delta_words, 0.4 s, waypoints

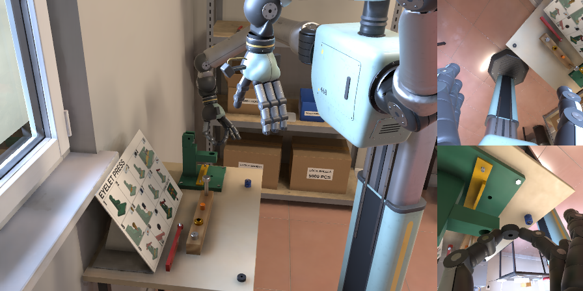R 11 793 1547, 22 89 -39, 89 -2 46, 19, tips 0 -19 145, 23 78 145, 0 18 146, -23 78 145. L 90 401 921, -1 100 0, -50 0 86, 126, tips 0 76 145, 23 -74 147, 0 -74 147, -23 -74 147. Base. Camera 944, 1 47 88, 100 -1 0

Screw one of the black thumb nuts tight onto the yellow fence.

R left 53 down 72 away 16 cw 4 close 15t500516494i500500500m500476490r500500500 L left 2 down 1 near 1 tipaway 0 B500500500
